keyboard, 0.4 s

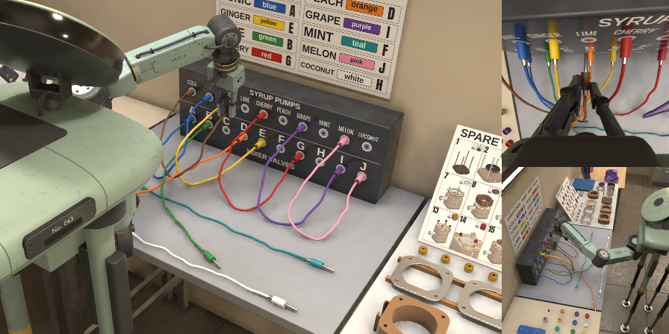R -30 730 1479, 5 97 25, 84 9 -54, 15. Base. Camera 923, 2 52 85, 100 -4 0

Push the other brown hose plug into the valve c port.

> a11 f47 w13 i8 q1 j13 x15
